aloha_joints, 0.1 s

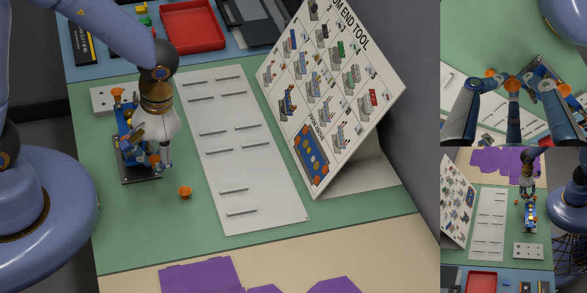R joints -11 6 -11 134 7 43 -105, 349 18 92, -7 6 -100, -16 98 7, 9, tips 0 -16 146, 10 5 146, -8 5 146. Torso joints 539. Base. Camera 162 -987 1092, 22 69 -69, 95 -31 0
[-0.196, 0.112, -0.197, 2.345, 0.123, 0.759, -1.831, 0.06, 0.000, -0.016, 0.146, 0.010, 0.005, 0.146, -0.008, 0.005, 0.146, 0.539, 0.000, 0.000, 0.000]

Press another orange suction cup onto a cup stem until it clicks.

[-0.227, 0.012, -0.198, 2.306, 0.065, 0.874, -1.602, 0.00, 0.000, -0.008, 0.143, 0.000, 0.000, 0.141, 0.001, -0.002, 0.140, 0.539, 0.000, 0.000, 0.000]
